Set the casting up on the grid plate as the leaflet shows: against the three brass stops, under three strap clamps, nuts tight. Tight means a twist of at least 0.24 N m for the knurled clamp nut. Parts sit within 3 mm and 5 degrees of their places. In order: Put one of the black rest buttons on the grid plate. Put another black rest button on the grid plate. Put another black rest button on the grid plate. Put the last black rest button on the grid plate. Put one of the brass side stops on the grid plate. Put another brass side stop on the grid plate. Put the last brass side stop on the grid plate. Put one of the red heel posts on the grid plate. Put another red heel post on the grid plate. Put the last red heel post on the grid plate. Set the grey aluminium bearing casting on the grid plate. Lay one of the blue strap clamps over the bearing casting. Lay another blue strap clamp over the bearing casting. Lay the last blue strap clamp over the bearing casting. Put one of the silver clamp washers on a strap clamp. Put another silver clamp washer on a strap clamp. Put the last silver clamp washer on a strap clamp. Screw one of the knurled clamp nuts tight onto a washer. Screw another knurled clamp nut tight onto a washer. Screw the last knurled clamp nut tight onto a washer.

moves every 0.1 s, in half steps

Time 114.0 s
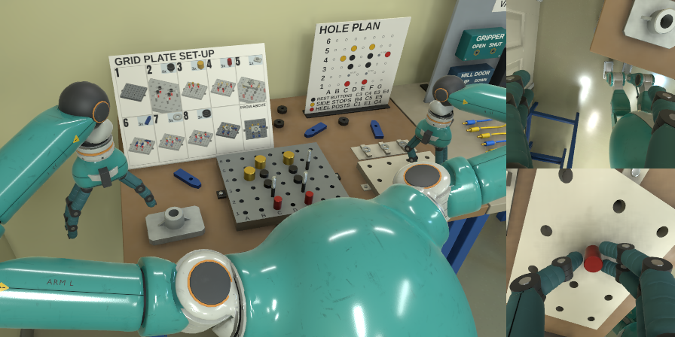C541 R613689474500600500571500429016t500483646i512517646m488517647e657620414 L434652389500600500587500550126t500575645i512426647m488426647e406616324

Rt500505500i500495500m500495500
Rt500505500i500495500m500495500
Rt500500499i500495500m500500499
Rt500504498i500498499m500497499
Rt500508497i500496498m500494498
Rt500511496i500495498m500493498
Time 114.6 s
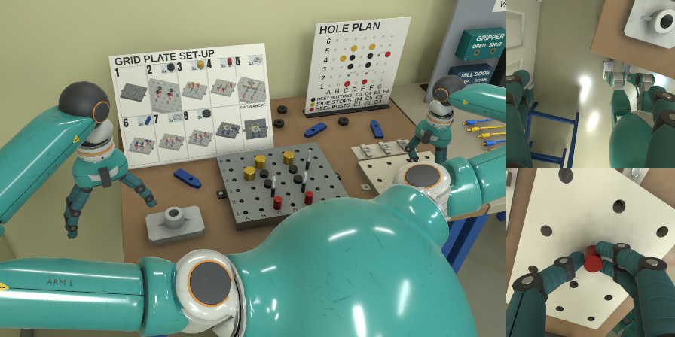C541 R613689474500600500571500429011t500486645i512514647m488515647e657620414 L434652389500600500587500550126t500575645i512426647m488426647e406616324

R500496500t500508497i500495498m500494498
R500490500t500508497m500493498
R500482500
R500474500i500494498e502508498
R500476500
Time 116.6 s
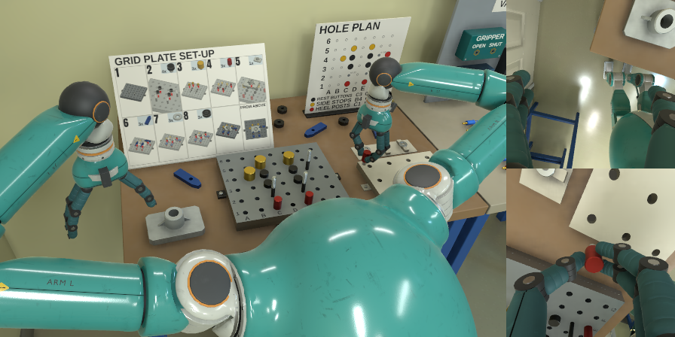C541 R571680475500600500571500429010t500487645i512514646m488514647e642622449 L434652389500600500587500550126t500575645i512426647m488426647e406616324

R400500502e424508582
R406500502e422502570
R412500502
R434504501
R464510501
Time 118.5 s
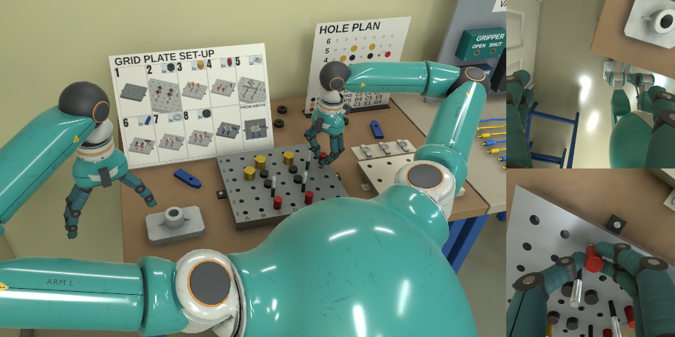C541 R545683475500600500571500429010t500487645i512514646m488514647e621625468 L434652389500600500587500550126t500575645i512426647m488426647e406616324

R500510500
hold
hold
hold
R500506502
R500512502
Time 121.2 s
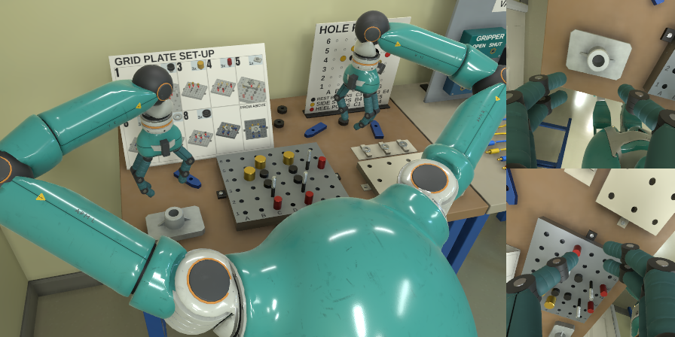C541 R564653478500600501571501429027t500477646i512522646m488522647e631619459 L453663422500600499588501548052t500537645i512468646m488468646e409609362

R594484512498500500500 L515584526t500498500i500497500m500497500e497526532
R596496512 L508578514e494528520
R598498512 L504558506e494520510
R596500512 L502538500t500501500
R588500512 L500518500
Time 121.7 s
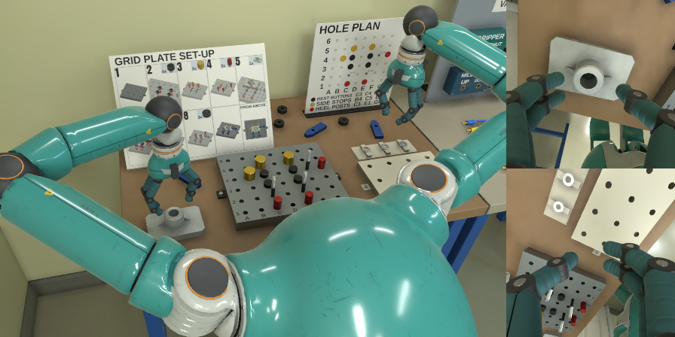C541 R590652481499600500571500429027t500477646i512522646m488522647e646621442 L455680425500600500588501548057t500538646i512463646m488463646e409615368

R578500510
R558500507
R536500505
R518500502
hold
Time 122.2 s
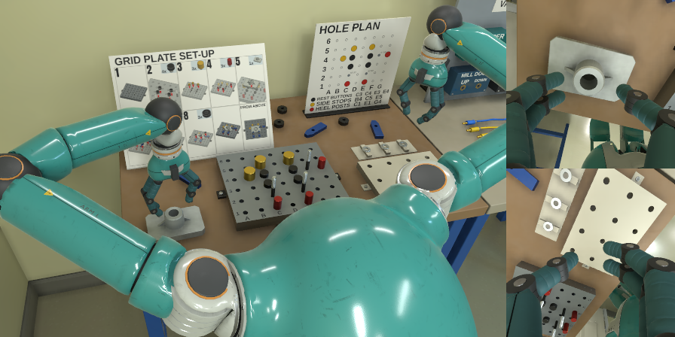C541 R601652483500600500571500429027t500477646i512522646m488522647e651622433 L455680425500600500588500548058t500538645i512463646m488463646e408615368

hold
hold
L500516498500502498500
L500532496500504498500
L500534496500504500500
L500528498
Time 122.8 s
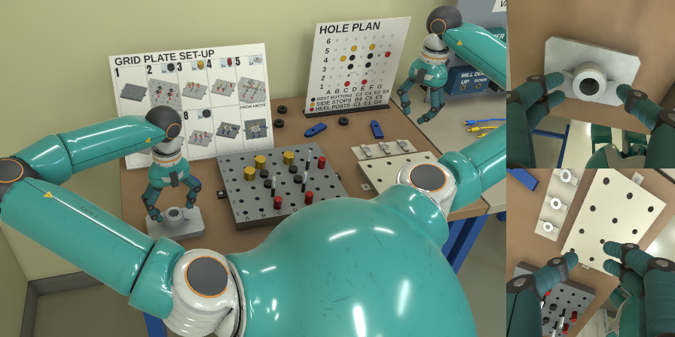C541 R601652483500600500571500429027t500477646i512522646m488522647e651622433 L455685424500600500589500546058t500538645i512463646m488463646e408618368

L500524498500502500500
L500518498
hold
L500502500
hold
hold
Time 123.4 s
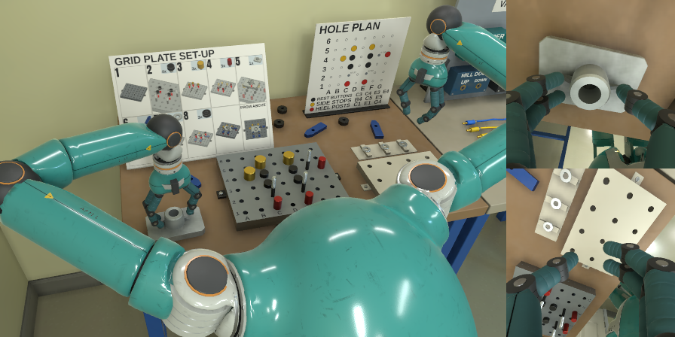C541 R601652483500600500571500429027t500477646i512522646m488522647e651622433 L455689424500600500589500545058t500538645i512463646m488463646e407619368

Lt500496500i500504500m500504500
Lt500495500i500505500m500505500
Lt500495500
Lt500495500i500505500m500505500
Lt500495500i500505500m500505500
Lt500495500i500505500m500505500
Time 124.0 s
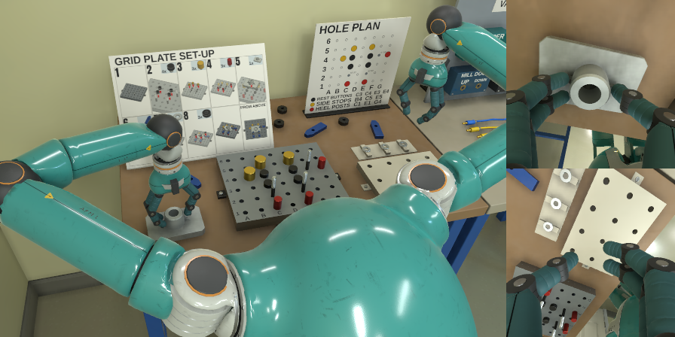C541 R601652483500600500571500429027t500477646i512522646m488522647e651622433 L455689424500600500589500545045t500531646i512469646m488469646e407619368

Lt500495500i500505500m500505500
Lt500495500i500505500m500505500
Lt500500499i500501500m500505500
Lt500494498i500504499m500504499
Lt500482494i500513496m500512496
Lt500472489i500521493m500520493
Lt500470487i500523492m500522492
L500494500t500470488
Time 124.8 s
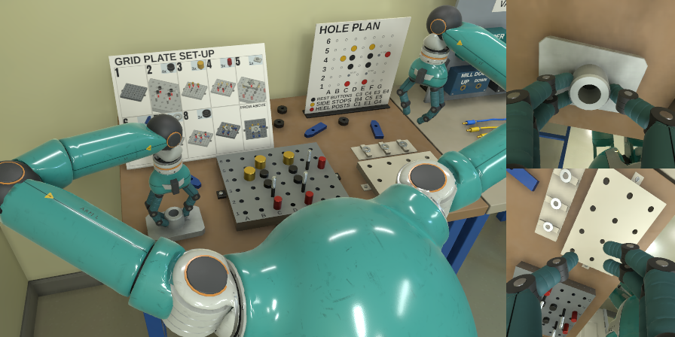C541 R601652483500600500571500429027t500477646i512522646m488522647e651622434 L455689424500600500589500545035t500526645i512474646m488475646e407619368

L500486500
L500474502
L500466500
L500472500
L500486500
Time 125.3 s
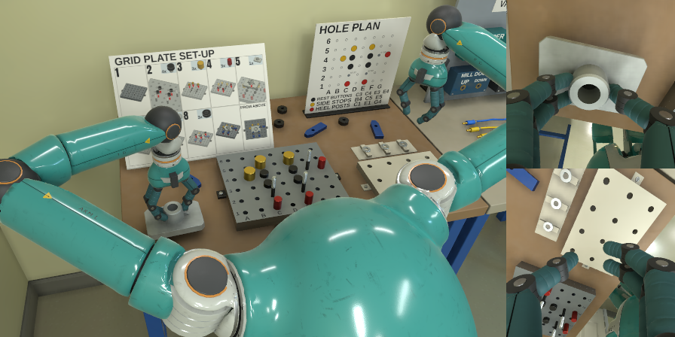C541 R601652483500600500571500429027t500477646i512522646m488522647e651622433 L455684424500600500589500546035t500526645i512474646m488474646e407618368

hold
hold
L502474500
L506452502e508474496
L514432508
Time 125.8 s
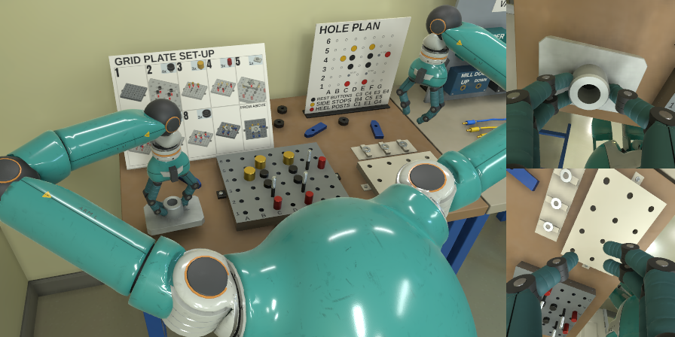C541 R601652483500600500571500429027t500477646i512522646m488522647e651622433 L455679425500600500589500545035t500526645i512474646m488474646e408615367

L524424515
L540426523
L555436531500502500500
L565452537
L573468542500502502500e551474563
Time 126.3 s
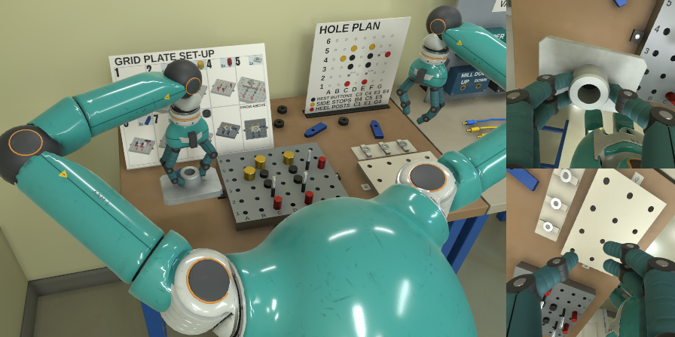C541 R601652483500600500571500429027t500477646i512522646m488522647e651622434 L467662432500600500589500545035t500526645i512474646m488474646e416607377

L577482544e555478563
R500500500 L577490544500502500500e557486563
L577494544e559490559
L577496544e563492557
L577498544500502500500e565498555
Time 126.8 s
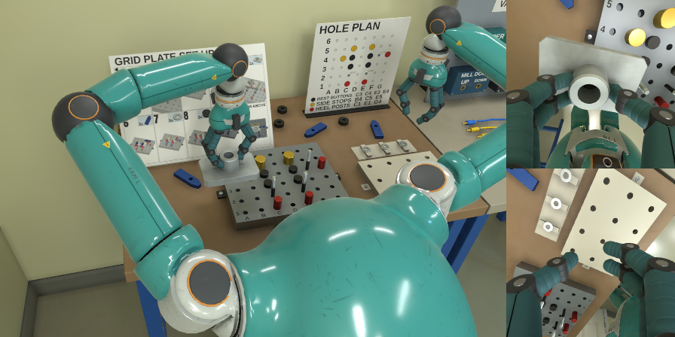C541 R601652483500600500571500429027t500477646i512522646m488522647e651622434 L488660444500600499590501543035t500526645i512474646m488474646e433604395

L579496544e567498549
L579500544502502498500e571500548
L577502544e573504544
L575508544e575510542
L573516542500502500500e575514538
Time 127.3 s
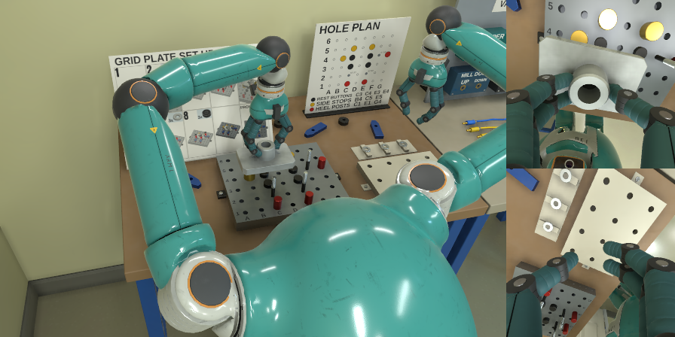C541 R601652483500600500571500429027t500477646i512522646m488522647e651622434 L510661456500600500591500542035t500526645i512474646m488474646e453605408

L563530535e565520533
L549544527e547524525
L528544517
L508534506
L500516500
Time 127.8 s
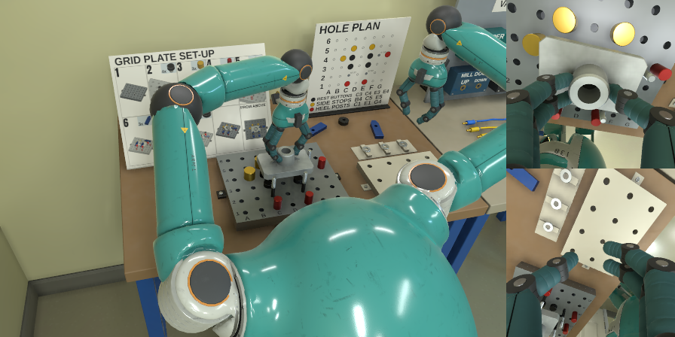C541 R601652483500600500571500429027t500477646i512522646m488522647e651622434 L521672463500600499591500541035t500526645i512474646m488474646e464611415

hold
L500496498
hold
L500498500
L496502504
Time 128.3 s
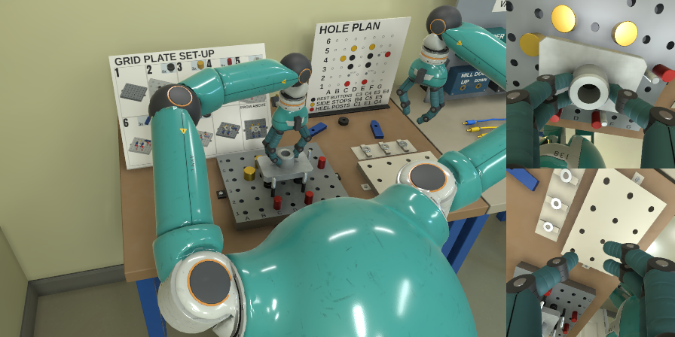C541 R601652483500600500571500429027t500477646i512522646m488522647e651622434 L520673463500600500591500541035t500526645i512474646m488474646e464611415

L494510506
L496514504
L498512502
L500510500
L500508498
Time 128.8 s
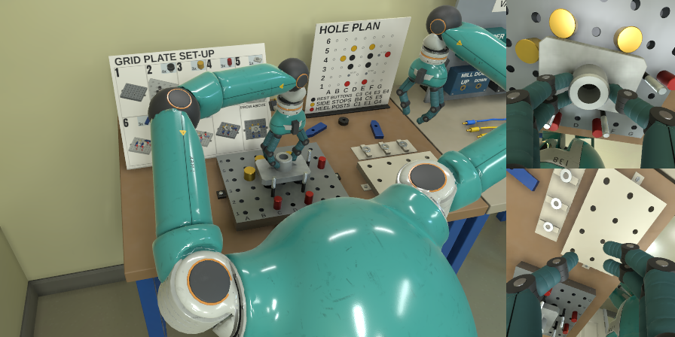C541 R601652483500600500571500429027t500477646i512522646m488522647e651622434 L520677464500600500591500541035t500526645i512474646m488474646e463614416

L500504498
L500500500
L500500500
hold
L498498500
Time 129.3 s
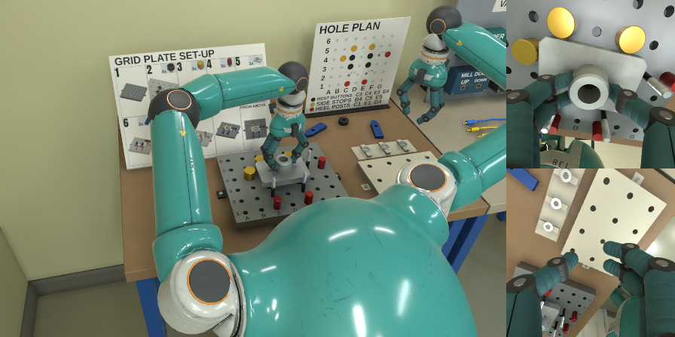C541 R601652483500600500571500429027t500477646i512522646m488522647e651622434 L520678464500600500591500541035t500526645i512474646m488474646e463614416

L496498502
L494498504
L494498504
L492498504
hold
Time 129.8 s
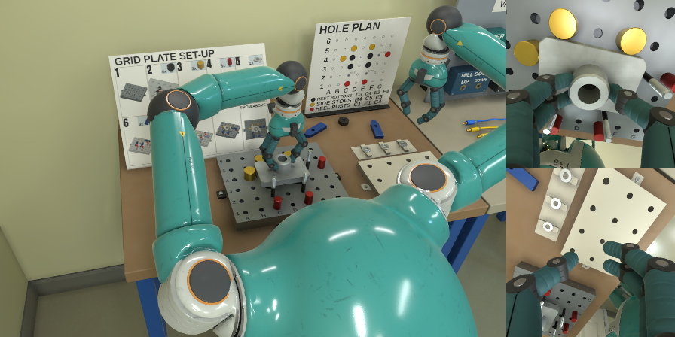C541 R601652483500600500571500429027t500477646i512522646m488522647e651622434 L519678464500600499591500541035t500526645i512474646m488474646e463614416

L494498504
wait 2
Rt500497501i500503501m500503501
Rt500485504i500515504m500515504
Rt500467505i500529504m500534504
Rt500454499i500543500m500540500
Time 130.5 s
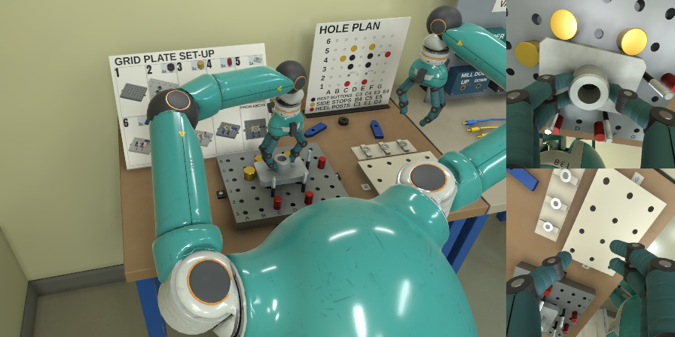C541 R601652483500600500571500429054t500464650i512535650m488535651e651622434 L519678464500600499591500541035t500526645i512474646m488474646e462614416

Rt500461496i500539497m500538496
Rt500477495m500524495
Rt500490497i500512497
Rt500497499
hold
